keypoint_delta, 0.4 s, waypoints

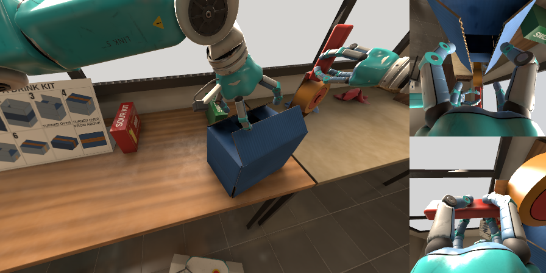R 335 116 418, -53 8 84, -56 71 -42, 27, tips 0 -20 123, 20 0 122, 0 21 123, -20 0 123. L 105 172 285, 50 82 29, -86 40 32, 100, tips 0 57 123, 56 0 123, 0 -57 123, -57 0 123. Base. Head 6 44. Camera 466, 0 69 72, 100 0 0

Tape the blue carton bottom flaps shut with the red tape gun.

R500501499492508494509487507t499525485i463503470m497458459r540503468 L499502499497502501505499498t500500500m500500500r500500500 B500500500
